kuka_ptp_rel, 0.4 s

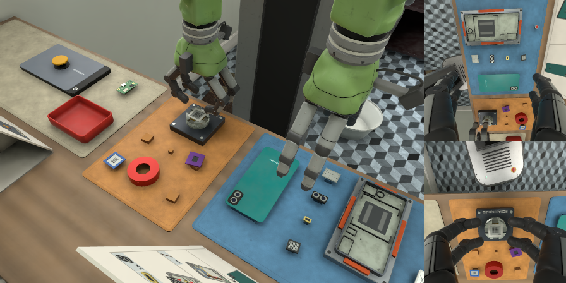R joints -26 -34 44 104 117 151 64, 320 -83 51, 0 0 -100, 20 98 0, 40, tips 18 -28 131, 18 28 131, -18 28 131, -18 -28 131. L joints -8 -33 84 65 110 160 -78, 429 151 143, 0 0 -100, 97 -26 0, 126, tips 18 74 147, 18 -74 147, -18 -74 147, -18 74 147. Torso joints 723. Camera 791 128 497, -63 -25 -74, -38 93 1

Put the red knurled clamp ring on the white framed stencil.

R: PTP_REL {A1 1.11, A2 -1.11, A3 5.04, A4 -2.63, A5 -3.07, A6 3.55, A7 -4.18}
R: GRIP(40.7)
